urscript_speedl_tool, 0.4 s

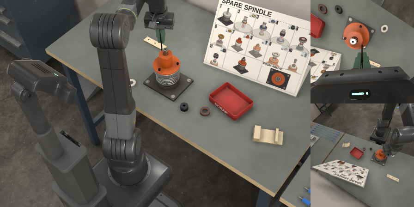R -73 1135 1226, 0 100 -1, -99 0 16, 4. Base. Camera 1349, -7 78 62, 100 9 0

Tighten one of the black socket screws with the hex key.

speedl(in_tool([0.004, 0.011, 0.000, 0.02, 0.00, -2.20]), a=5)
rq_move(254)
set_base([0.000, 0.000, 0.000])
